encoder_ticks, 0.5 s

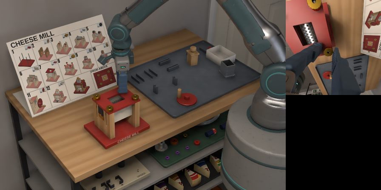R joints -37 34 103 -9 41 159, 491 318 154, 10 -5 -99, 90 -42 11, 34. Torso joints 269. Base. Camera -759 1073 1165, 67 -46 -59, -56 -83 1
1625,2435,3219,1946,2511,3859,34,269,0,0,2048

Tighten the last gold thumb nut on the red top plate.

1634,2431,3230,1999,2466,3351,34,269,0,0,2048
